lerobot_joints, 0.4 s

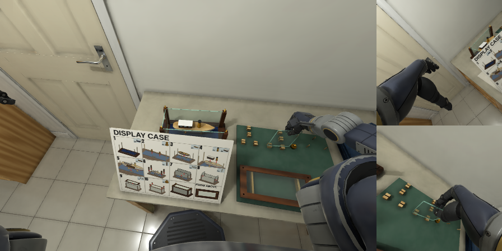R joints 99 85 -119 101 51 -30 44, 394 -480 955, 1 0 -100, 95 -31 0, 0, tips 15 38 124, 24 51 126, 6 54 125, -10 41 59, -21 40 54. L joints 92 68 -44 101 99 -95 -26, 382 406 1232, 18 -11 -98, -85 49 -21, 96, tips 15 12 123, 21 -106 124, 4 -106 125, -13 -107 122, -28 -104 102. Torso joints 692. Base. Head -9 56. Camera 102 -11 1540, 54 -8 -83, -15 -99 0
{"right_j1.pos": 99.3, "right_j2.pos": 85.4, "right_j3.pos": -119.3, "right_j4.pos": 100.5, "right_j5.pos": 51.0, "right_j6.pos": -30.2, "right_j7.pos": 43.6, "right_grip.pos": 0, "right_thumb_x.pos": 14.7, "right_thumb_y.pos": 38.1, "right_thumb_z.pos": 124.4, "right_index_x.pos": 23.8, "right_index_y.pos": 51.5, "right_index_z.pos": 125.9, "right_middle_x.pos": 6.0, "right_middle_y.pos": 53.6, "right_middle_z.pos": 125.0, "right_ring_x.pos": -9.6, "right_ring_y.pos": 41.5, "right_ring_z.pos": 59.3, "right_little_x.pos": -21.3, "right_little_y.pos": 40.3, "right_little_z.pos": 53.9, "left_j1.pos": 92.5, "left_j2.pos": 68.1, "left_j3.pos": -43.5, "left_j4.pos": 101.3, "left_j5.pos": 98.9, "left_j6.pos": -94.8, "left_j7.pos": -25.9, "left_grip.pos": 100, "left_thumb_x.pos": 15.0, "left_thumb_y.pos": 12.0, "left_thumb_z.pos": 123.1, "left_index_x.pos": 21.1, "left_index_y.pos": -105.7, "left_index_z.pos": 124.2, "left_middle_x.pos": 4.0, "left_middle_y.pos": -106.2, "left_middle_z.pos": 125.3, "left_ring_x.pos": -12.5, "left_ring_y.pos": -106.9, "left_ring_z.pos": 121.5, "left_little_x.pos": -28.1, "left_little_y.pos": -104.4, "left_little_z.pos": 102.2, "t1.pos": 691.7, "forward.pos": 0.0, "left.pos": 0.0, "turn_left.pos": 0.0, "pan.pos": -8.5, "tilt.pos": 56.5}

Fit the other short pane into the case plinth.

{"right_j1.pos": 96.7, "right_j2.pos": 91.7, "right_j3.pos": -117.8, "right_j4.pos": 102.6, "right_j5.pos": 60.6, "right_j6.pos": -29.4, "right_j7.pos": 36.4, "right_grip.pos": 0, "right_thumb_x.pos": 15.8, "right_thumb_y.pos": 44.6, "right_thumb_z.pos": 122.2, "right_index_x.pos": 22.7, "right_index_y.pos": 47.4, "right_index_z.pos": 124.5, "right_middle_x.pos": 5.9, "right_middle_y.pos": 51.4, "right_middle_z.pos": 123.9, "right_ring_x.pos": -9.7, "right_ring_y.pos": 41.6, "right_ring_z.pos": 59.1, "right_little_x.pos": -21.0, "right_little_y.pos": 40.3, "right_little_z.pos": 53.9, "left_j1.pos": 92.5, "left_j2.pos": 68.0, "left_j3.pos": -43.6, "left_j4.pos": 101.2, "left_j5.pos": 98.8, "left_j6.pos": -94.7, "left_j7.pos": -25.9, "left_grip.pos": 100, "left_thumb_x.pos": 15.0, "left_thumb_y.pos": 12.0, "left_thumb_z.pos": 123.1, "left_index_x.pos": 21.1, "left_index_y.pos": -105.7, "left_index_z.pos": 124.2, "left_middle_x.pos": 4.0, "left_middle_y.pos": -106.2, "left_middle_z.pos": 125.3, "left_ring_x.pos": -12.6, "left_ring_y.pos": -106.9, "left_ring_z.pos": 121.5, "left_little_x.pos": -28.2, "left_little_y.pos": -104.4, "left_little_z.pos": 102.2, "t1.pos": 691.7, "forward.pos": 0.1, "left.pos": -0.2, "turn_left.pos": 0.0, "pan.pos": -8.5, "tilt.pos": 56.5}
